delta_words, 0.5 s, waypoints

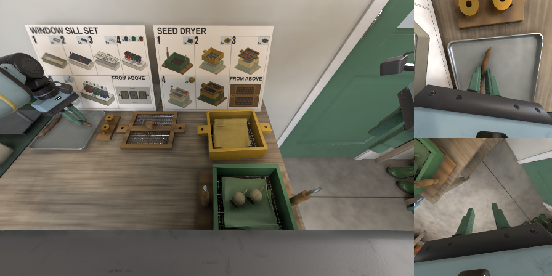R 376 261 187, 0 100 0, 52 0 86, 40. L -500 428 396, 18 98 -6, -32 0 -95, 12. Base. Head 0 54. Camera 448, 0 81 59, 100 0 0

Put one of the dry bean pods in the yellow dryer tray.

R right 0 L left 1 up 46 away 1 tipaway 0 close 2 B500500500
